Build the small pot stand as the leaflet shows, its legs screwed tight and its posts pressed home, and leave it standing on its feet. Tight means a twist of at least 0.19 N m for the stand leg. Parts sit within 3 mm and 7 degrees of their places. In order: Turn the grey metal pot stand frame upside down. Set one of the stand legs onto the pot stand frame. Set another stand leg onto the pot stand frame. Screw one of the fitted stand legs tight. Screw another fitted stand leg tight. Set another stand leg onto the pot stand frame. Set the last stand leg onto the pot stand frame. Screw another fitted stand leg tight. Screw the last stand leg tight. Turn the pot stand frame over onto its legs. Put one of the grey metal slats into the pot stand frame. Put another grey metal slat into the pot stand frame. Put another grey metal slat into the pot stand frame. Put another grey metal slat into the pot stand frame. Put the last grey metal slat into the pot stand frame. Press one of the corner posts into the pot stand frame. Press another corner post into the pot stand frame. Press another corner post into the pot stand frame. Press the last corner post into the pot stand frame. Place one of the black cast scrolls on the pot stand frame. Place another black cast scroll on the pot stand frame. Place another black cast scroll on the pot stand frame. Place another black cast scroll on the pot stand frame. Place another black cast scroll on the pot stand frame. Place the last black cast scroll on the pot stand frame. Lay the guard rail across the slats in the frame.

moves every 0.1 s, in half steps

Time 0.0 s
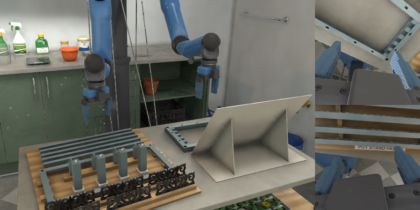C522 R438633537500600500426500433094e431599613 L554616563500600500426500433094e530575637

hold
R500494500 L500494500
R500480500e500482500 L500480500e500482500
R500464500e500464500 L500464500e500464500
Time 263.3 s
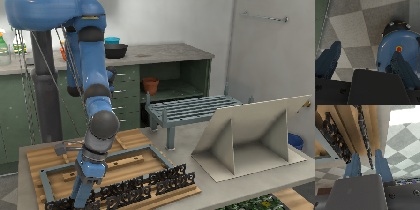C522 R446643417467593483547500412028e446598504 L407696745475597505567521429094e379649675

R485538491500500500472
R488530495
R492520496
R496510498
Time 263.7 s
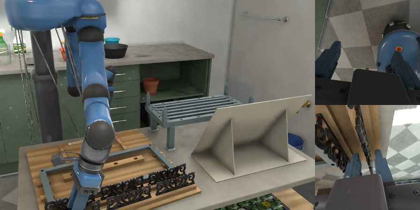C522 R444649415467593483547500412020e445597503 L407696745475597505567521429094e379649675

hold
hold
hold
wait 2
R500488500
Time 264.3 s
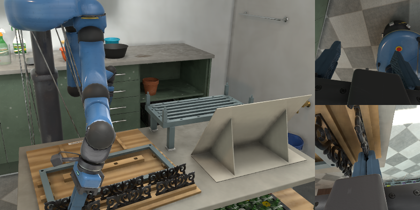C522 R444649415467593483547500412006e445597503 L407696745475597505567521429094e379649675

R502474499
R505452496493496501500
R511430494486492501500
R522412492480488504500 L500500503
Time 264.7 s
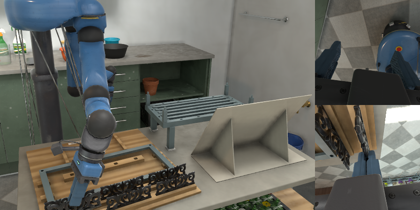C522 R445639414467592476550495413006e445600504 L407696745475597505567521429094e379649675

R533400493473484504500
R551398502471482503500
R566404511473480504500
R579410521475478505500
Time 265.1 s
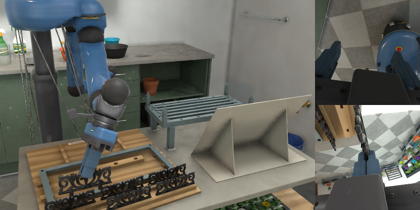C522 R456617415470583453561479424006e451605509 L407696745475597505567521429094e379649675

R588416531481478505500
R590422537485480504500
R591428539487480503500
R596436541488478502500
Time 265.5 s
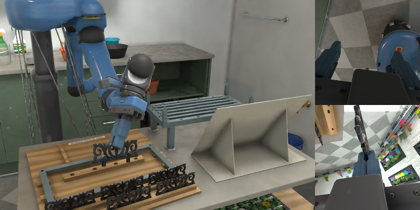C522 R476600423477575439573472438006e461606514 L407696745475597505567521429094e379649675

R599440545493478501500
R599450551496478501500
R600458555496478501500
R601460557496478501500
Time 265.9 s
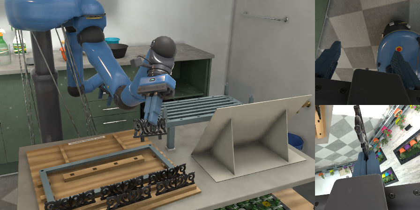C522 R498588434487572432583471453006e473603519 L407696745475597505567521429094e379649675

R602458558497478500500 L500500500
R604462560498478501500
R600468562501478502500
R599474566501478502500
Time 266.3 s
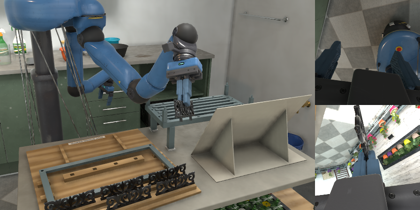C522 R521580447498571430590471468006e484598526 L407696745475597505567521429094e379649675

R597478571501478502500
R599480576504480502500
R597482581504480502500
R594486586504478502500
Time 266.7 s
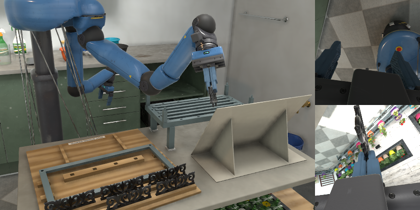C522 R540576462507573432594473480006e495593535 L407696745475597505567521429094e379649675

R591492591505478503500
R587494594505480503500
R584496596505480503500
R580500597507480505500
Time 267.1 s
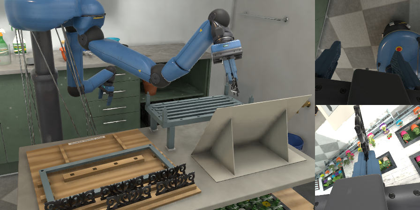C522 R563574485516576437597476497006e504588546 L407696745475597505567521429094e379649675

R577506600507482505500
R572508604507482505500
R566508606507482505500
R561510605508482506500
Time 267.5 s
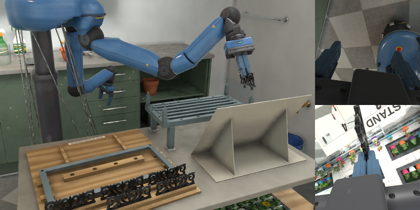C522 R579576508521580443598481509006e510583558 L407696745475597505567521429094e379649675

R555516608508482506500
R550522611508484506500
R545526611509484508500
R537528612508484509500
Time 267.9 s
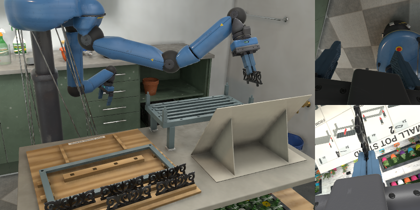C522 R591581533523584451597486521006e514579570 L407696745475597505567521429094e379649675

R530528612508484509500
R524532615508486509500
R520540616509488511500
R516546617509488511500
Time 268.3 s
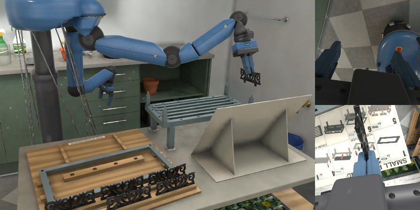C522 R597589558521589458595492530006e515577583 L407696745475597505567521429094e379649675

R509548615507488512500
R501550605506490511500
R497552593506492511500
R496558568504494507500
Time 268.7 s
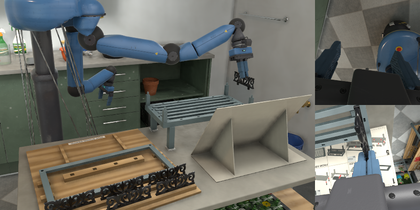C522 R597601582515592464593499537006e515577594 L407696745475597505567521429094e379649675

R496558542503496503500
R498560520
R501554504
R500540500501500502500
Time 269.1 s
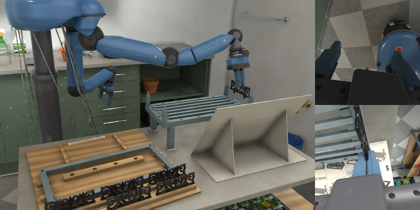C522 R597614588515593465592500539006e513582596 L407696745475597505567521429094e379649675

R500524500
R499510498
hold
R500498500
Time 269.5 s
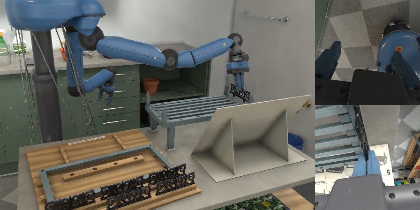C522 R597617588514593466592500539006e513584596 L407696745475597505567521429094e379649675

hold
hold
R494500499
R490502498
R491504495
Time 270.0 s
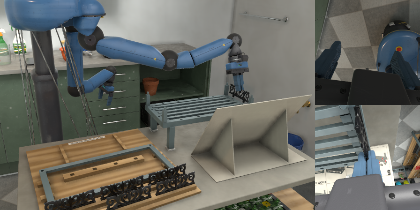C522 R596618587514593466592500539006e512586596 L407696745475597505567521429094e379649675

R492504494
R495504497
R497502500
R498502501
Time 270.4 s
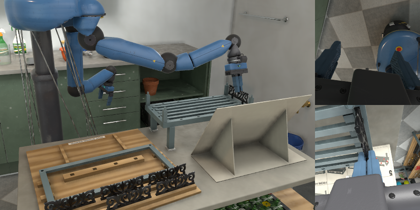C522 R595619587514593466592500539006e511588596 L407696745475597505567521429094e379649675

R500504500
R500506500
R500508500
R500508500
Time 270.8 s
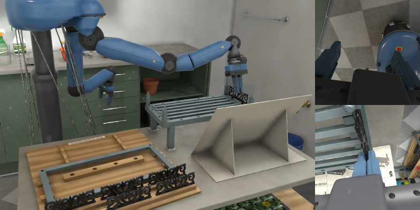C522 R595620587514593465592500539006e511588596 L407696745475597505567521429094e379649675

R498510501
R498508501
R498506501
hold
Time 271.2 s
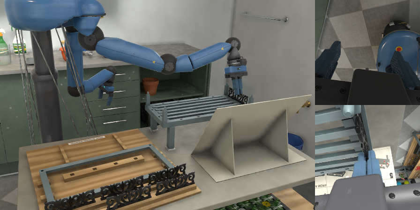C522 R595622587514593465592500539006e511589596 L407696745475597505567521429094e379649675

hold
R498498501500498500516
R498500501
hold
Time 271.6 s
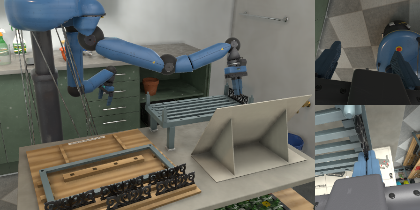C522 R595622587515593465592500539006e511590596 L407696745475597505567521429094e379649675

R498500501502500499500
R500498500
R500494500500502500500
R498484504
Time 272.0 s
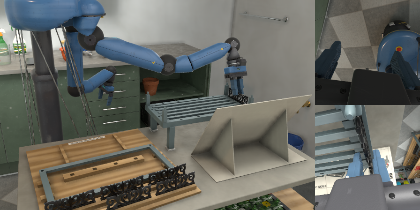C522 R595622587515593466592499539022e511590596 L407696745475597505567521429094e379649675

R496476508
R496470508502500499500
R499468506502504496506
R505464496505516488500
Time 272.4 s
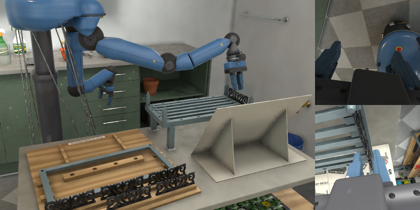C522 R595616589516593466593498537022e511588597 L407696745475597505567521429094e379649675

R511456485511526478500
R515444477517534470500
R516436472522542467500
R511434463525546467500
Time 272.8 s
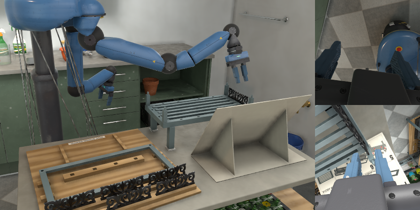C522 R598604584527592472596475511028e512588593 L407696745475597505567521429094e379649675

R507438458526546468500
R505442452527546470500
R502448446530546473500
R500452440531546475500
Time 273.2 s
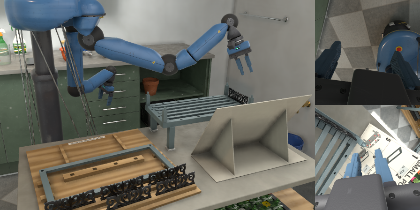C522 R599591574540589479584456470028e512587585 L407696745475597505567521429094e379649675

R496456436532546476500
R491460432533546478500
R488462429535546479500
R483468426536546481500
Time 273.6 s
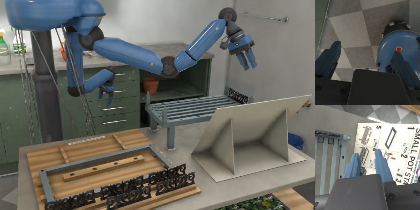C522 R598582559549586486558456432028e512587573 L407696745475597505567521429094e379649675

R479472424537546482500
R473476424537546485500
R471478423537546485500
R468480420538546487500
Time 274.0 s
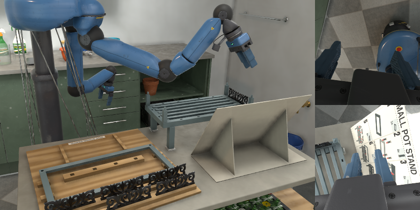C522 R592576541556582491524474406028e509589560 L407696745475597505567521429094e379649675

R465484417540544488500
R461490415538544489500
R455496418539546491500
R454498419541546493500
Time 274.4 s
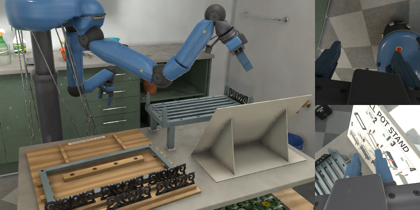C522 R583574523561579496488503401028e503590547 L407696745475597505567521429094e379649675

R452500420542546494500
R451504421542546494500
R446510422542544497500
R442516423543544498500
